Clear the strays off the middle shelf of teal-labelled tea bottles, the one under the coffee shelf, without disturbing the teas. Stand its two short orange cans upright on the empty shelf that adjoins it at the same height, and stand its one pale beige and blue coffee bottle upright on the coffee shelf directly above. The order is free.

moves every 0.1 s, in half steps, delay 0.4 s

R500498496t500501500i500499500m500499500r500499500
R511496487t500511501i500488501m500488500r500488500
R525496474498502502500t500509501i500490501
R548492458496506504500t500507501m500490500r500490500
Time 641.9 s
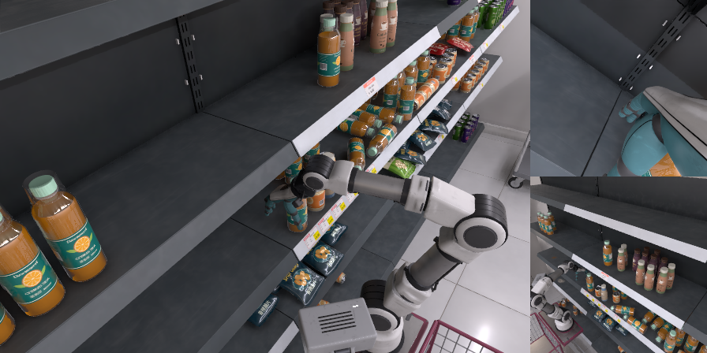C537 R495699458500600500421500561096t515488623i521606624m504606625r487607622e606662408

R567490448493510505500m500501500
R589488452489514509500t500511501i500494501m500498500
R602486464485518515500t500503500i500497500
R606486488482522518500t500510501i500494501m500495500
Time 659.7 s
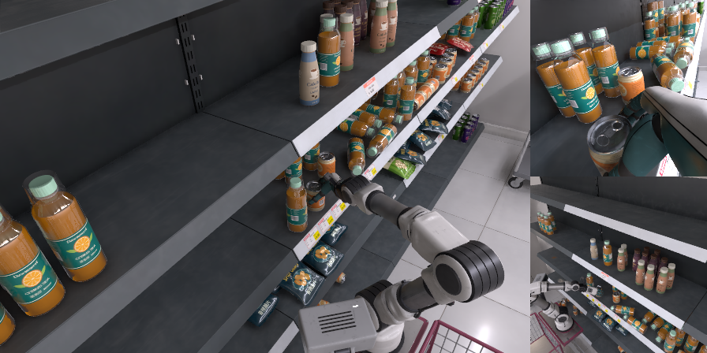C537 R523713504435571528539500592086t515496625i521597626m504597625r487598621e588665377

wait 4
R502496496500502500500t500504500i500497500m500495500r500495500
hold
Rt500504500m500495500r500495500
R500498496t500504500i500498500m500495500r500495500
Rt500504500m500495500r500495500
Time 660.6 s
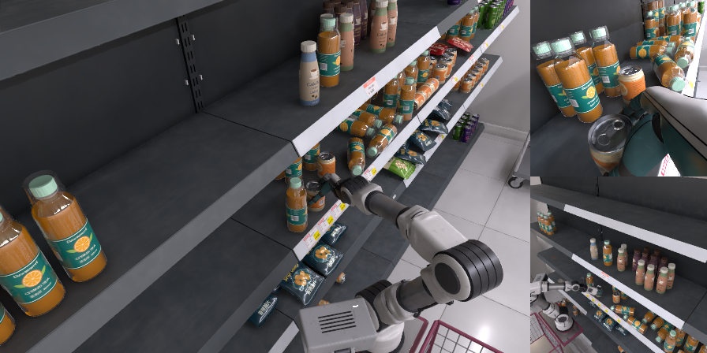C537 R523714504435570528539500592086t515496625i521597626m504597625r487598621e587665378

Rt500504500i500498500m500495500r500495500
R502496496t500504500i500498500m500495500r500495500
Rt500504500m500495500r500495500
Rt500504500i500498500m500495500r500495500
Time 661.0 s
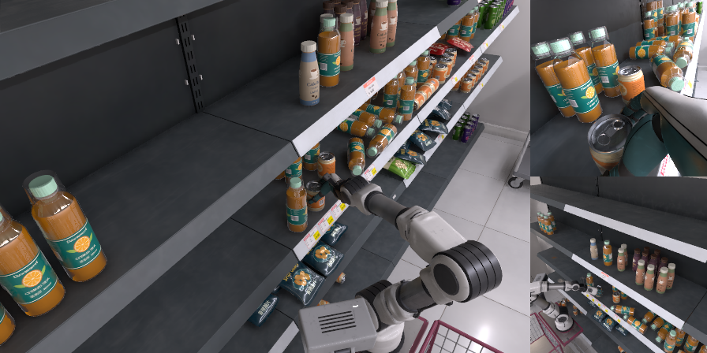C537 R523714504435571528540500592074t515502625i521593626m504590625r487590621e587665377

Rt500504500i500498500m499500500r500495500
Rt500499500i500498500r500495500
Ri500498500r500495500
Rr500495500
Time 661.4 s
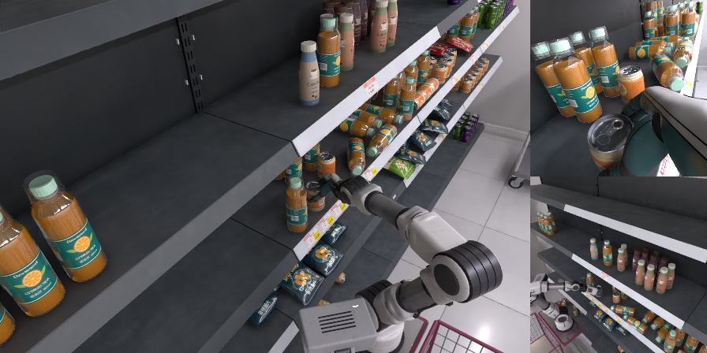C537 R523714504435571528540500592067t515506625i521591626m504585626r487585621e587665377

Ri500498500r501500500
Ri500498500r500501500
Ri500498500
Ri500497500
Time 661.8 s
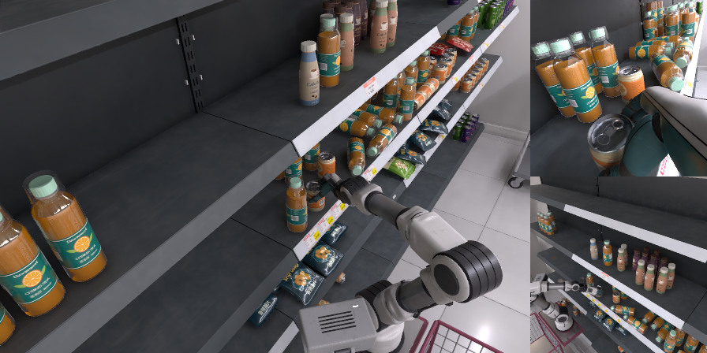C537 R523714504435571528540500592066t515506625i521589626m504585626r487578622e587665377

hold
Ri500498500
Ri500497500
hold
Rt500506500i500499500m501498500r500501500
Rt501520499i500492499m501494499
Rt502533495i500484498m500490498
Rt502535493i499481497m500489497r500498500
Rt502536492i499478496m500486497r500495499
Rt502536492i499477496m500485497
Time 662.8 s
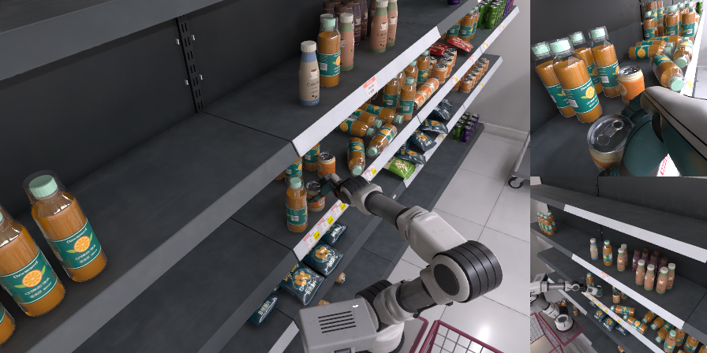C537 R523714504435571528540500592063t515506625i521584626m504585626r487579622e587665377

Rr501495499
Rm501486498r501496500
R500492496
R500486496
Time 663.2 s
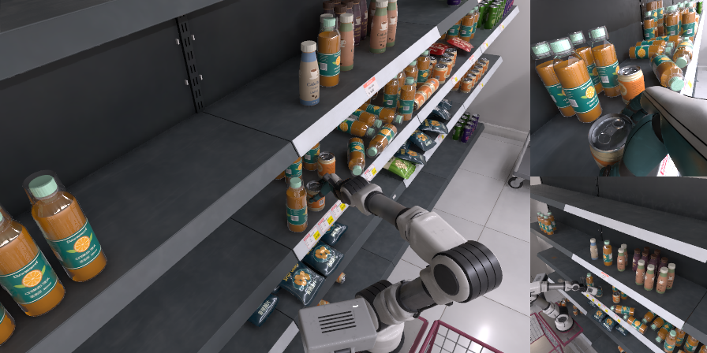C537 R523714504435571528540500592058t515510625i521584625m504584625r487579621e587665377

R502478496
R502474496
R505474494
R505480494
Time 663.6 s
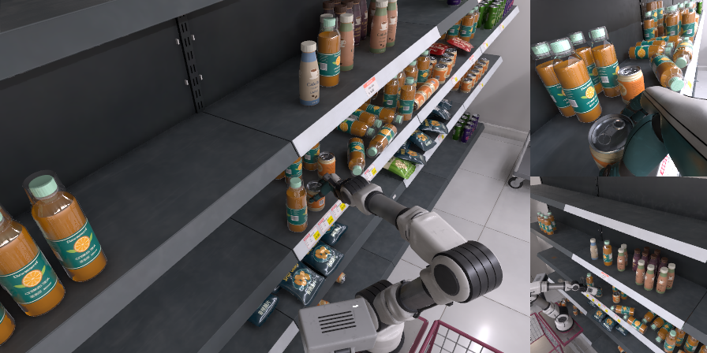C537 R523714504435571528540500592058t515510625i521583625m504583625r487578621e587665377

hold
hold
hold
R508492481500498500500
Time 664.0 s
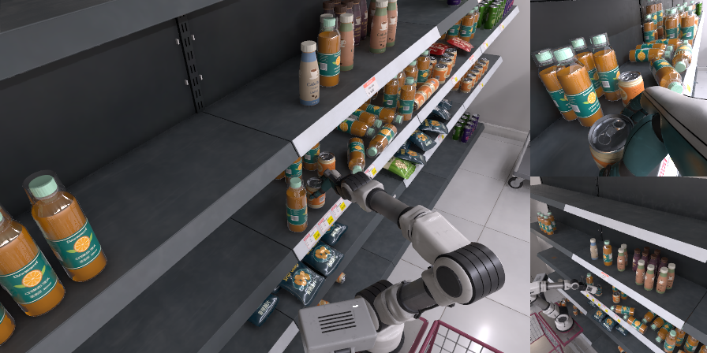C537 R524709504435570528540500592058t515509625i521583625m504583625r487578622e588665376

R516488463
R520484440500496500500e548540456
R519482424500492500500
R515480405500486500500
R504480396500482500500
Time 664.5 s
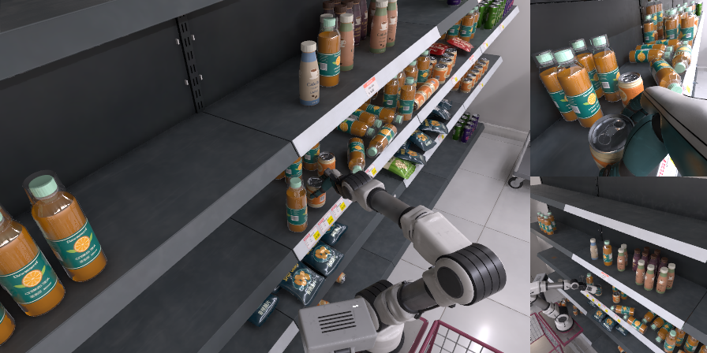C537 R524709503435571528539500592058t515509625i521583625m504583625r487578622e589666375

R488482394500480500500
R476486395500476500500
R462488400500474500500
R449488401500474500500
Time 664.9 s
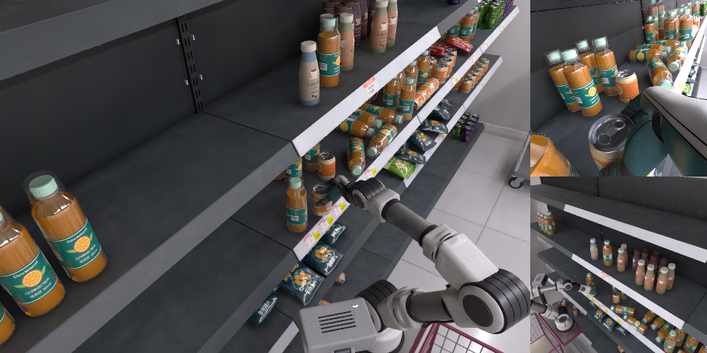C537 R528706488433570524534500594058t515509625i521583625m504583625r488578622e601677365

R436490411498474500500e538510522
R428490415498474500500e529494533
R421490426498474500500
R414490431500474500500
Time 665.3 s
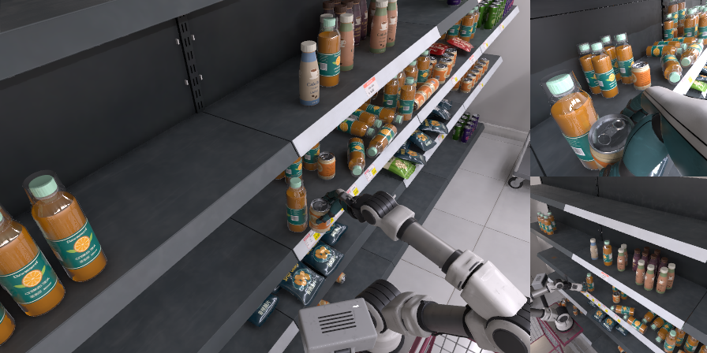C537 R523703466430570514519499598058t515509625i521583625m504583625r488578622e614690359

R407492439500476500500
R403492444500476500500
R400492450500478502500t501537491i500479497r500496499
R398494456498478502500
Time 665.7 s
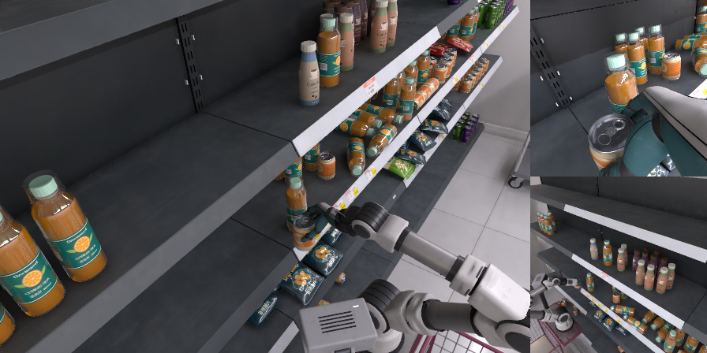C537 R508702449429571501502500600058t515509625i521583625m504583625r488578622e619690363

R395498460498480502500
R395504466500480502500
R400510470500484502500
R406520475500486500500
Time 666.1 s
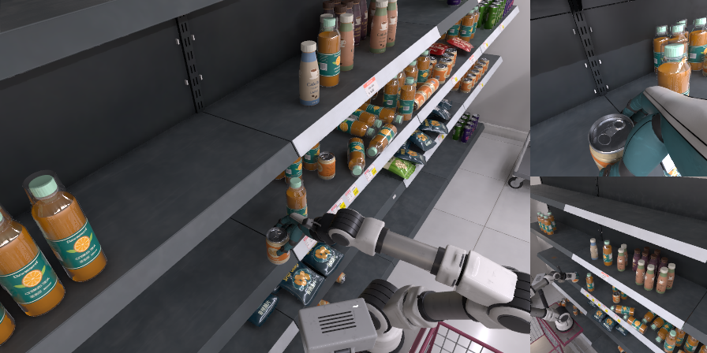C537 R488701437430571490486499599058t515509625i521583625m504583625r487578622e614680370

R426530477500488502500
R446536481500492502500
R469532485500496502500
R485526490
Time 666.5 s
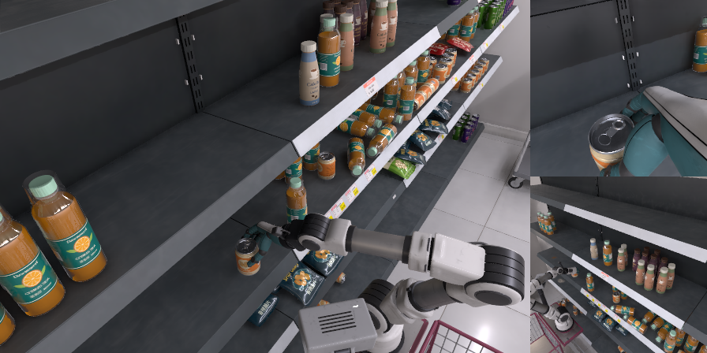C537 R469702431432571482474499596058t515509624i521583625m504583625r487578621e600669379

R497520494498498500500
R500514498
R500506498
hold
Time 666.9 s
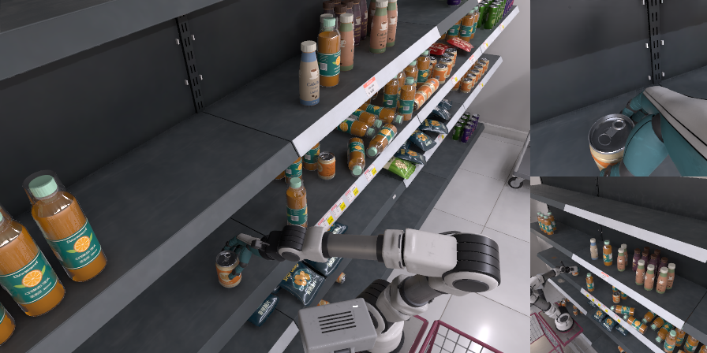C537 R455710426433571477467499594058t514509624i521583625m504583625r487578621e590664382

R502498498
hold
R502500498t502529495i499484498m500490498r500497500
Rt500510500i500495500m500496500r500499500
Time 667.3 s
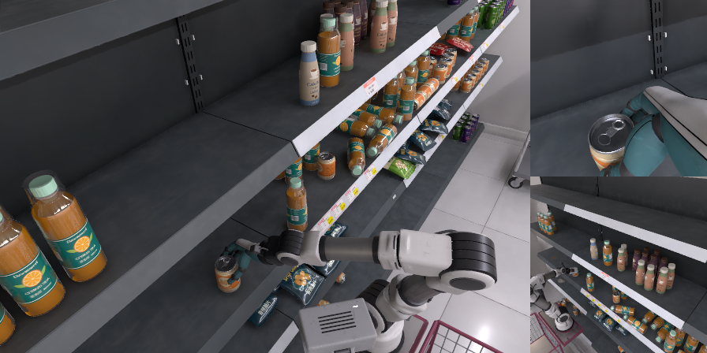C537 R454714426434571476466500594058t515509624i521583625m504583625r487578621e589663382

Rt500499500i500501500m500501500r500501500
Rt499497500i500503500m500503500r500503500
Rt500496500i500505500m500505500r500506500
Rt500485499i500517500m500516500r500519500
Rt500488500i500512500m500512500
Rt500494500
Rt500501500i499499499
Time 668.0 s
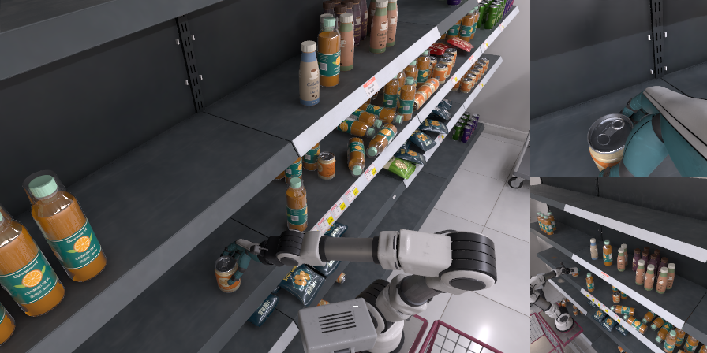C537 R454714426434571476466500594063t515507624i522585625m504585625r487579621e589663382

Ri499499500m500499500
hold
R502496498
R504494498
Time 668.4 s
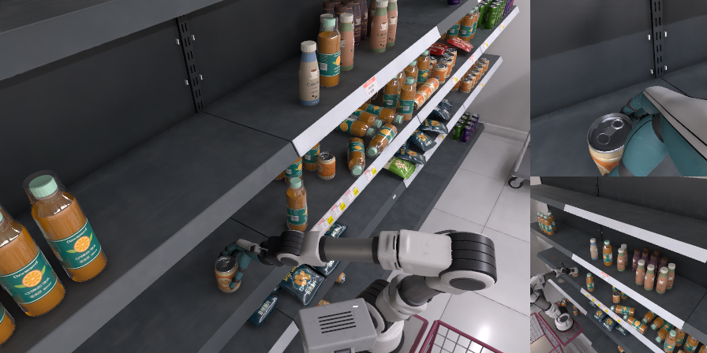C537 R454714426434571476466500594089t515494624i521598625m504598626r487598621e589663382

R514482503
R529468507
R549452509
R565440508e569522509
R570442505e572526505
R564452498e562528500
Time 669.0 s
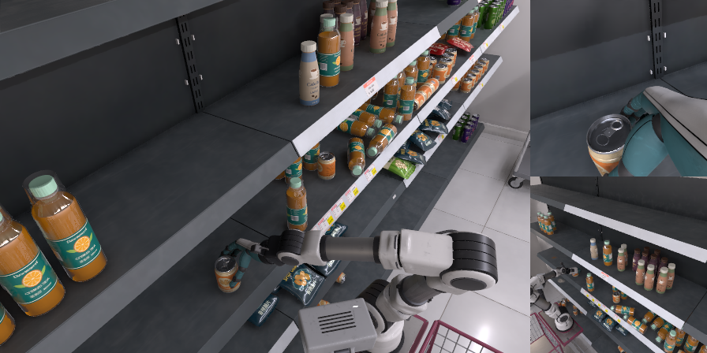C537 R455713426434571476466500594086t515496624i521597626m504597626r487598621e590663382

R551464495e547524496
R535476493e530518497
R518486496
R506494497
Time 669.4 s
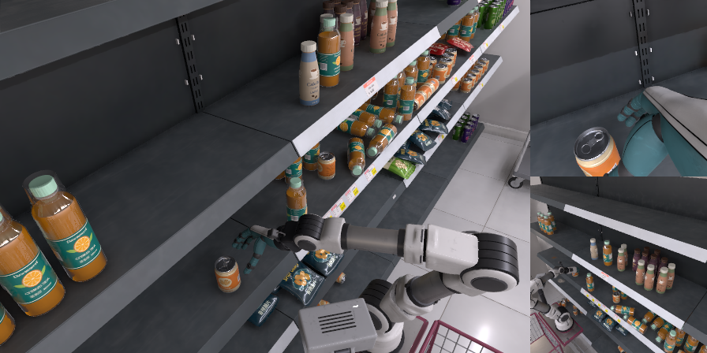C537 R467702428433571476466500594086t515496624i521597626m504597626r487598621e603667384

hold
hold
hold
R522498500502504500500
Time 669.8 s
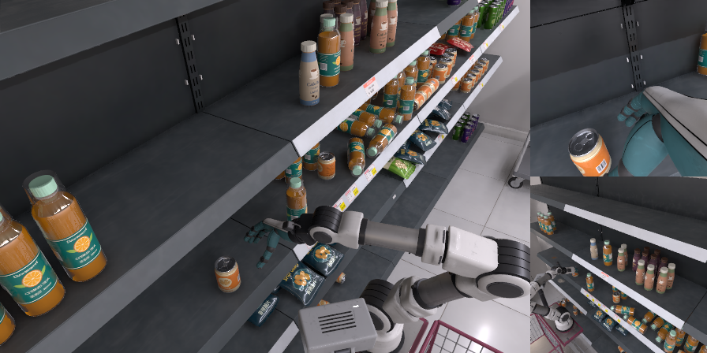C537 R475697428433571476466500594086t515496624i521597626m504597626r487598621e610671383

R546496506502508500500
R571494517500512500500
R590496529500514498500
R601496540502516498500
R602496550502518498500
R597496560500518496500e534542479
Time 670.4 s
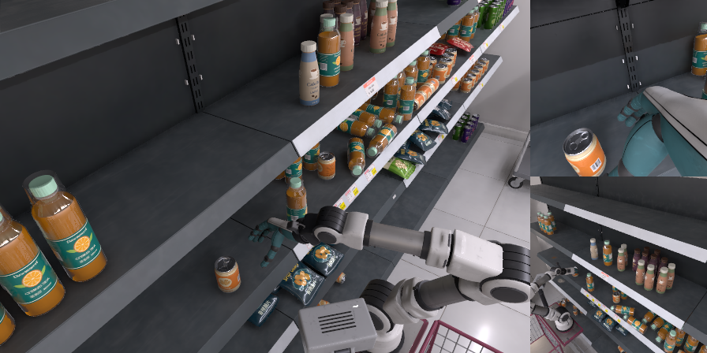C537 R479697428433571478469500595086t515496624i521597626m504597626r487598621e613674381

R592496569500518496500e523530486
R585496577500518496500e513520489
R577494580500518496500e503508492
R570494585503516494500
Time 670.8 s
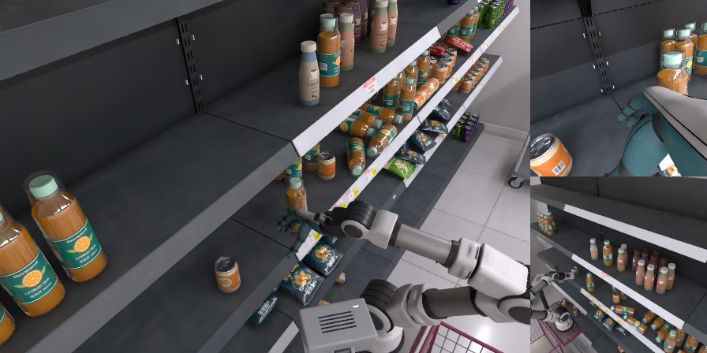C537 R496697435431571485478499598086t515496624i521597626m504597626r487598621e624685374

R567494593502516496500
R561496594500516496500
R557496598500516496500
R552494602502514496500e479464528
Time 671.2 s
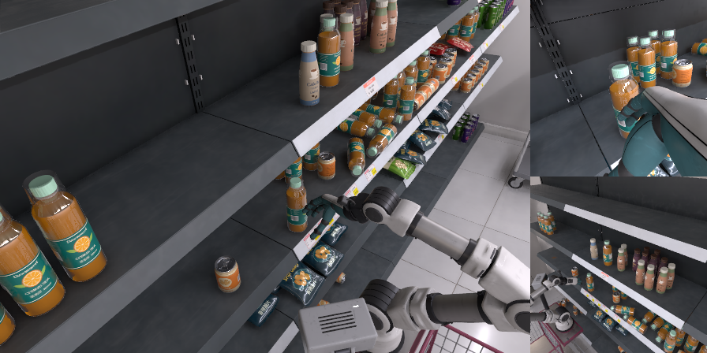C537 R516696453432573494491500600086t515496624i521597626m504597626r487598621e628690372

R548494601502514496500e480460538
R548494607500514496500
R544494607500514496500
R540494608502512496500
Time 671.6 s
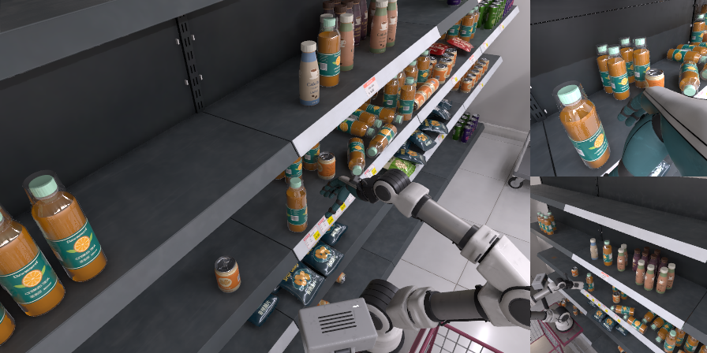C537 R529696473433574501502500600086t515496624i521597626m504597626r487598621e625686375

R536494608502510496500
R532494606500510496500e471458570
R530494607500510496500e471460574
R528494607502510498500e469462575
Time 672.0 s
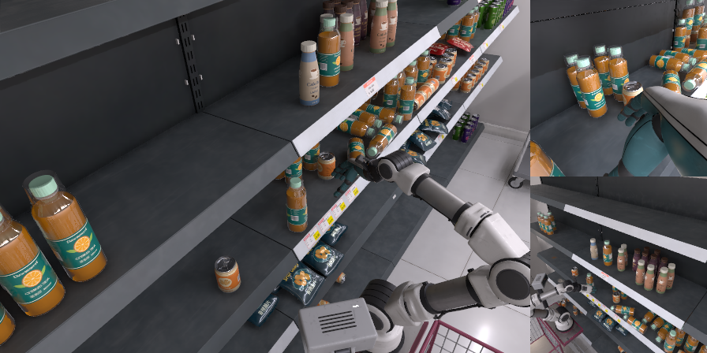C537 R538695492435576506509501600086t515496624i521597626m504597626r487598621e621678384

R526492607502508498500e466466577
R523492595502508498500e469472571
R518494580502506498500
R512494557502504498500
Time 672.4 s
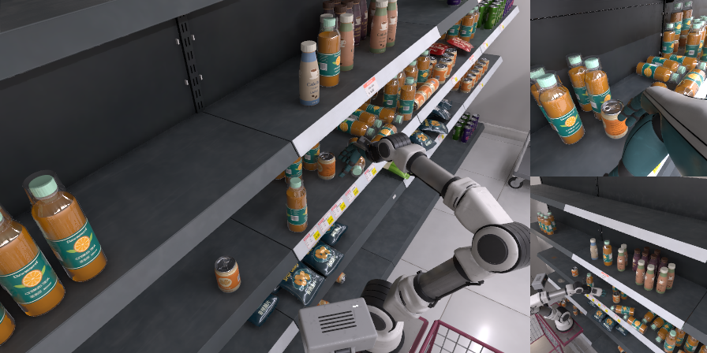C537 R546695515437577510516501599086t515496624i521597626m504597626r487598621e616669398

R506494539
R504494518
R502496504500502500500
hold
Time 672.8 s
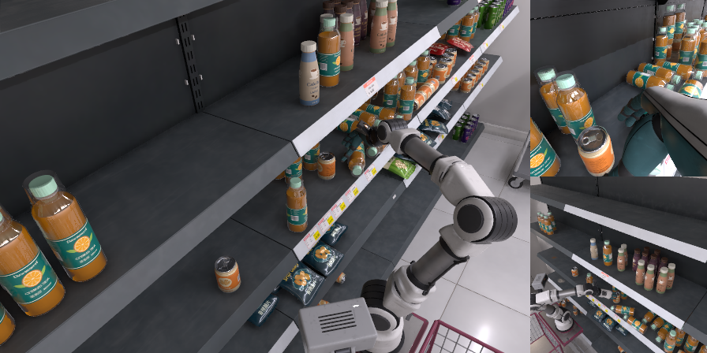C537 R552694537439578513521500598086t515496624i521597626m504597626r487598621e610663413

hold
R488512499
R476530502
R459548504502500498500
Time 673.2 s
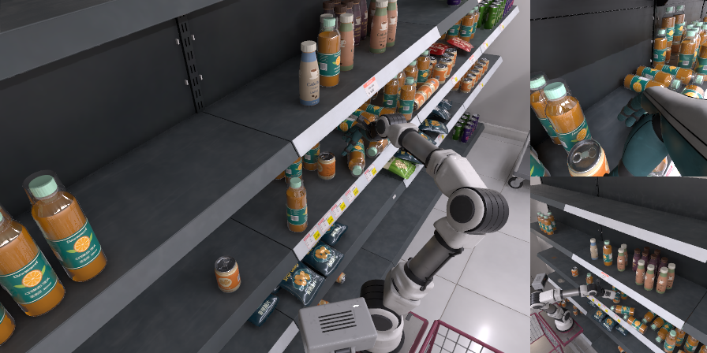C537 R553694544439578514522500598086t515496624i521597626m504597626r487598621e608662418

R451560507
R447562507
R455556506
R468540503
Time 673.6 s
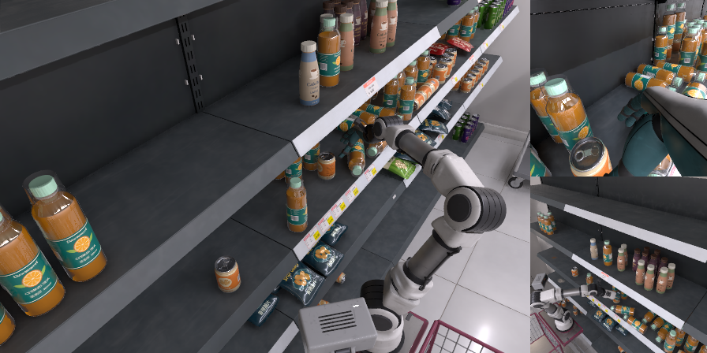C537 R550697545440578514522500597086t515496624i521597626m504597626r487598621e607661419

R478528502500502500500
R490510501
R496502498
hold
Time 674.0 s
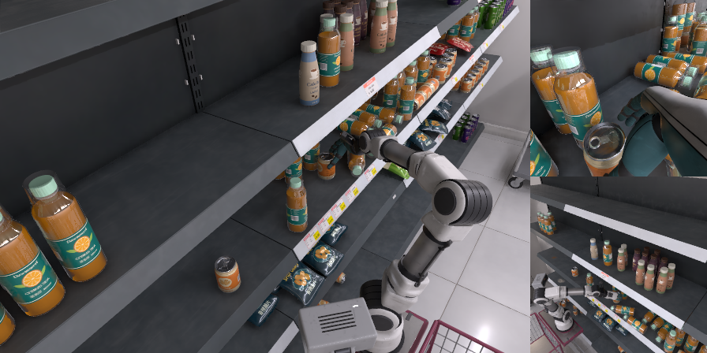C537 R542708547440579514522499597086t515496624i521597626m504597626r487598621e600658422

hold
R502496496500498500500t500506500i500496500m500495500r500494500
R502496496498498500500
Rt500506500i500496500m500495500r500494500
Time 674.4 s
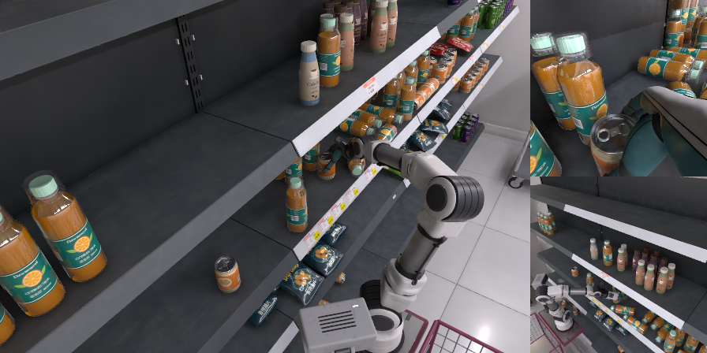C537 R538714548440579515523499597086t515496624i521597626m504597626r487598621e597657424

Rt500506500i500496500m500495500r500494500
Rt500506500i500496500m500495500r500494500
Rt500506500i500496500m500495500r500494500
Rt500505500i501496500m500495500r500494500
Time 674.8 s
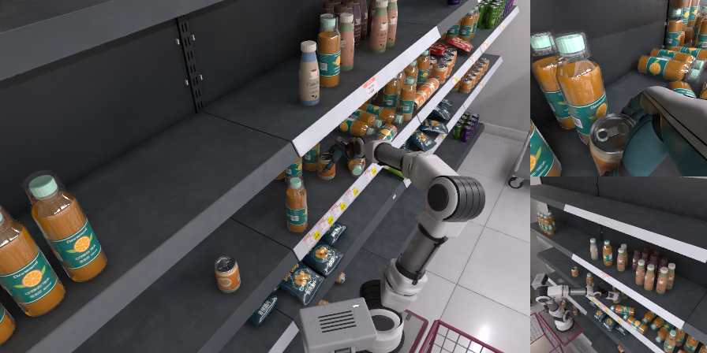C537 R538714548440579514522500597077t515501624i521593626m504593626r487593621e597657424

Rt500500501i501496500m500495500r500495500
Rt500499500i500496500m500495500r500495500
Ri500495500m500500499r500495500
Rt500499500i500495500m500501500r500495500
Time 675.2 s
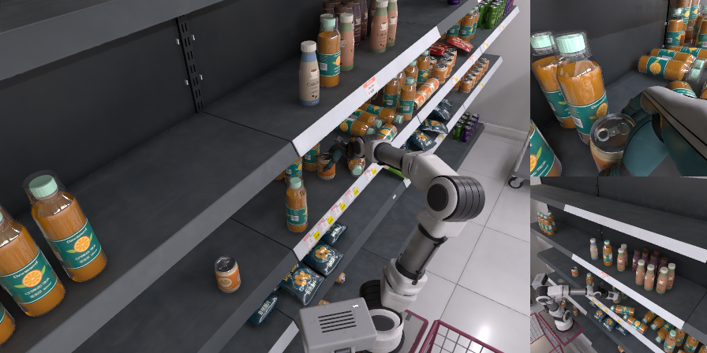C537 R538714548440579513522500597065t515507624i521588626m504587626r487585621e597657425

Rt500502500i500500499m500499500r500499500
Rt501516500i500494500m500495500
Rt502530497i499486499m500491499
Rt502538493i499480498m500488498
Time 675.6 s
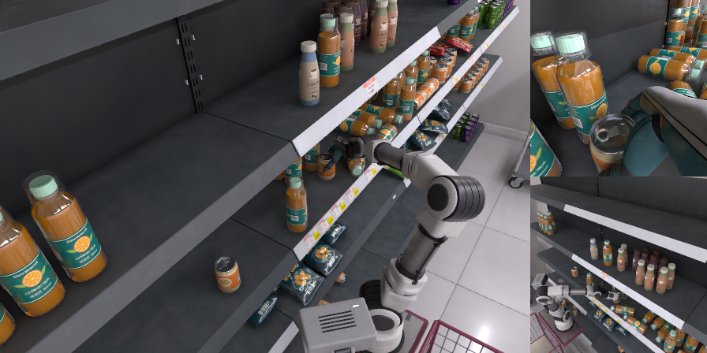C537 R538714548440579513522500597063t515506624i521584626m504584625r487578621e597657425

Rt502535492
Rt502536492i499478497m501486497r500498500
Rr501495499
hold
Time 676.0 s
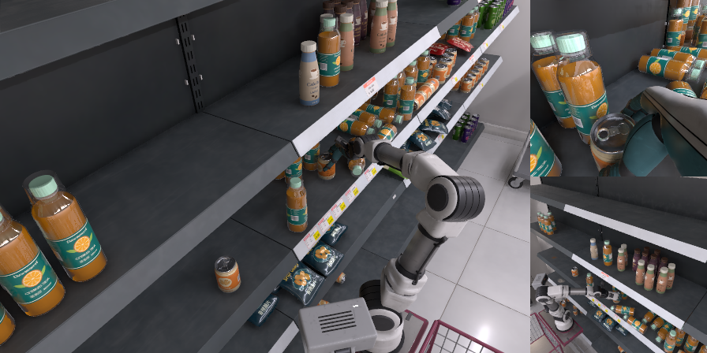C537 R538714548440579513522500597059t515510625i521583625m504584626r487579621e597657425

Rr501495500
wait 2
R500494496
R500490496
R500486496
R500478496
R502474496
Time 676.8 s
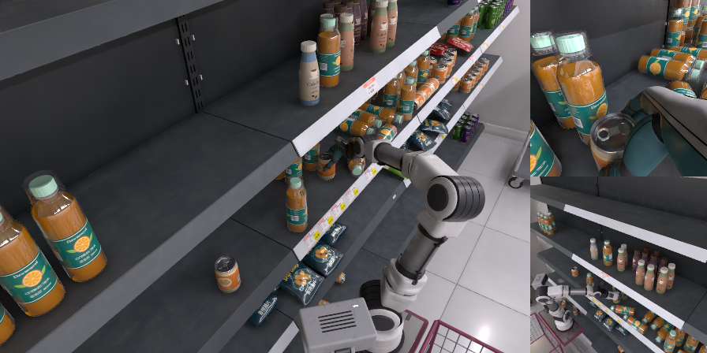C537 R538714548440579514522500597058t516510625i521583626m504583625r488577622e597657425

R505474494
R505480492
hold
R502492496
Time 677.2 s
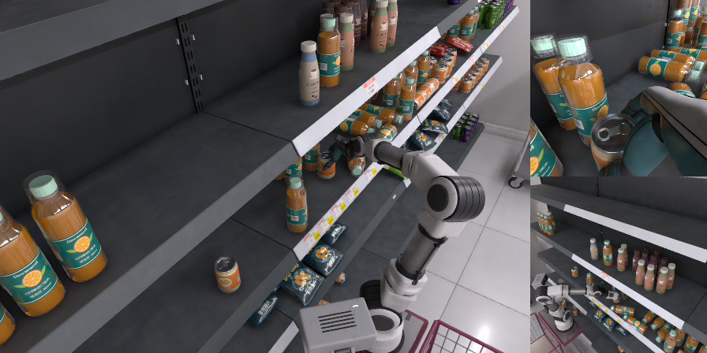C537 R538712548440579513522500597058t516510625i521583626m504583625r488577622e597657424

hold
hold
R506492480
R514488461e529510471
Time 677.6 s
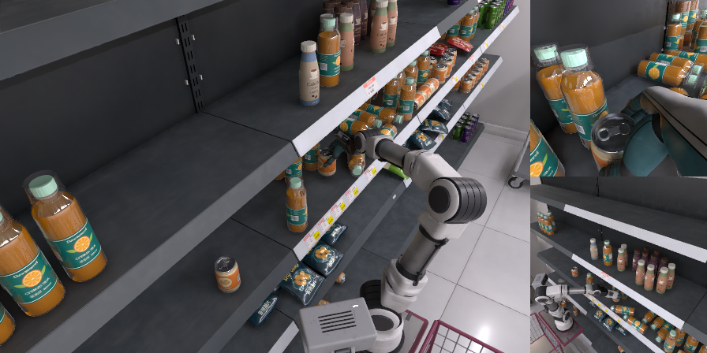C537 R538709547440579513522500597058t516510625i521583626m504583625r488577622e598658423

R522482438e541518448
R524482422500498502500e545522434
R521478404500494502500
R516478393500492500500
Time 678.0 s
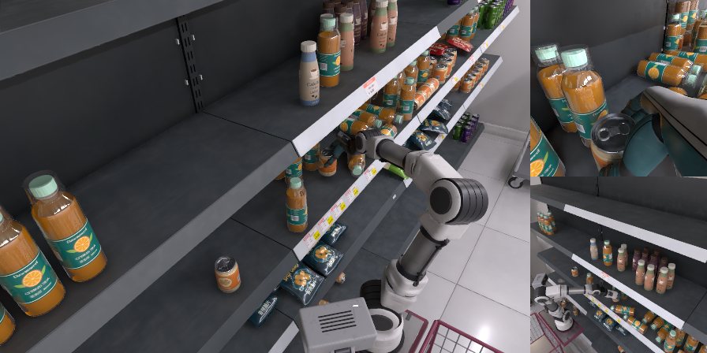C537 R539708545440579513522500597058t516510625i521583626m504583625r488577622e598658422

R511476389500492500500
R505478386500492500500
R497480385500492500500
R493480387498490500500e543552430
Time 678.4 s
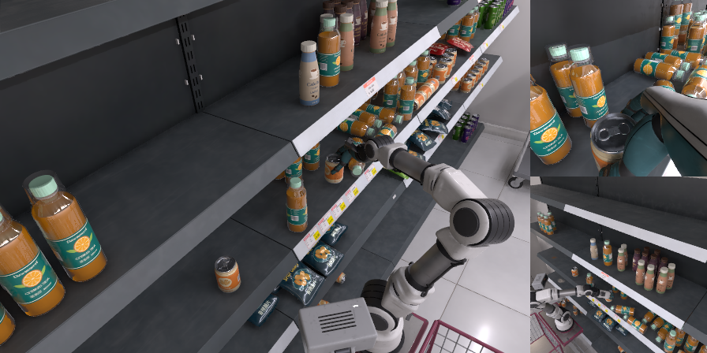C537 R543705529439579512520500598058t516510625i521583626m504583625r488577622e607662409

R487480386498488500500e542554440
R481480390498488500500e537552447
R473482389500488500500e531550453
R469482388500488500500e528548459
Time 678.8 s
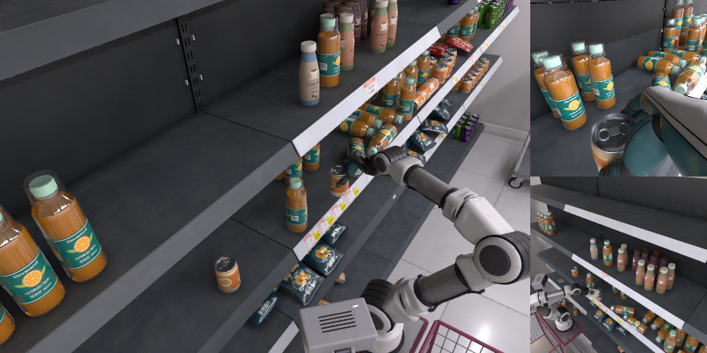C537 R544702509439579511516499599058t516510625i521583626m504583625r488577622e615671390

R464482392498486500500
R458482395498486502500
R450482399498484502500
R443484402500484500500
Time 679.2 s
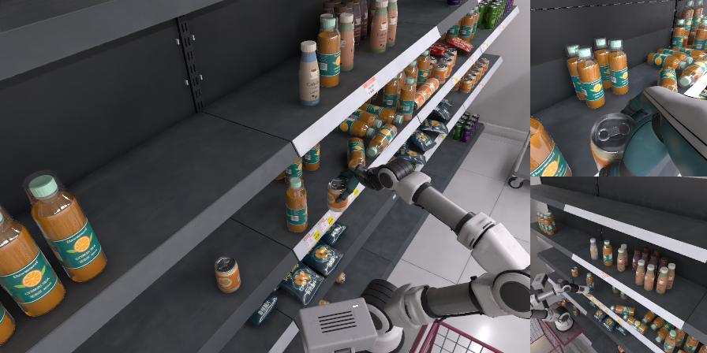C537 R539699484439579506508499600058t516510625i521583626m504583625r488577622e622682378

R435486407500484500500e508504503
R428486415498484502500e503494512
R419488424498482502500t501536492i500478497r500495499
R410492435498480502500
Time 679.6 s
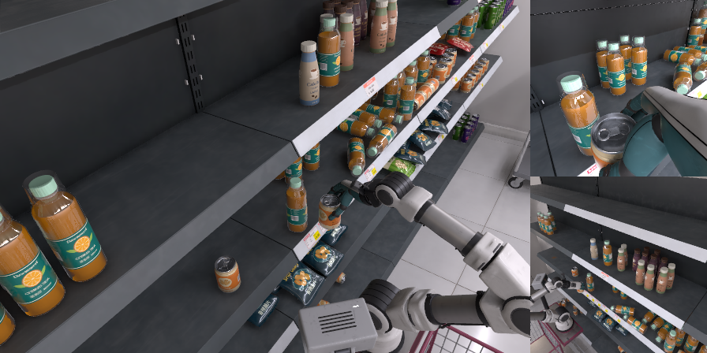C537 R531696465438579500500500600058t516510625i521583626m504583625r488577622e626689371

R400500450498480500500
R393506463500480500500
R391516481500482502500
R394526496500484502500
